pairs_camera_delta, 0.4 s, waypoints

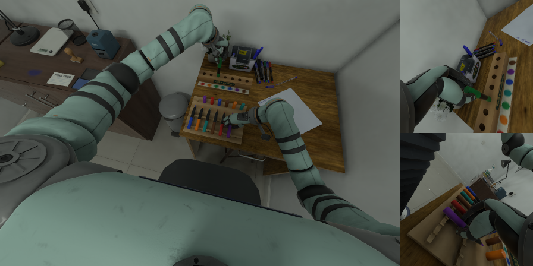R 136 -29 594, -11 31 94, -96 -27 -3, 18, tips 13 24 104, 18 54 105, 3 55 105. L 88 -320 583, 4 35 94, -75 62 -20, 11, tips 12 -28 104, 20 -52 105, 5 -51 105. Base. Camera 578, -3 -35 -94

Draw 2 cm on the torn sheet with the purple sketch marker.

R: position x=+0 y=+0 z=+0 grip=-8 thumb thumb_x=+0 thumb_y=+4 thumb_z=+0 index index_x=+0 index_y=-5 index_z=+0 middle middle_x=+0 middle_y=-5 middle_z=+0 | L: position x=+0 y=+0 z=+1 rotation rx=+0.1 ry=+0.0 rz=+0.0 grip=-3 thumb thumb_x=+0 thumb_y=-1 thumb_z=+0 index index_x=-1 index_y=+2 index_z=+0 middle middle_x=+0 middle_y=+1 middle_z=+0 | base forward=+0 left=+0 turn_left=+0.0
